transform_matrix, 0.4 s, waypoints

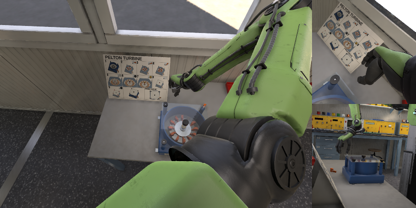R 415 -402 213, 6 2 -100, 94 -35 5, 43, tips 15 18 124, 24 76 125, 6 76 126, -10 40 66. Base. Head -37 57. Camera 105 -43 797, 43 -33 -84, -61 -80 0
matrix: 0.345 0.937 0.062 0.415 0.938 -0.346 0.019 -0.402 0.040 0.052 -0.998 0.213; gripper: 0.043; thumb: 0.015 0.018 0.124; index: 0.024 0.076 0.125; middle: 0.006 0.076 0.126; ring: -0.010 0.040 0.066
base: 0.000 0.000 0.000
head: -0.651 1.001

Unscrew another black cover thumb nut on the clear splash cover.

matrix: 0.348 0.936 0.058 0.406 0.937 -0.349 0.012 -0.350 0.031 0.050 -0.998 0.227; index: 0.024 0.075 0.125; middle: 0.006 0.075 0.125; ring: -0.010 0.041 0.066
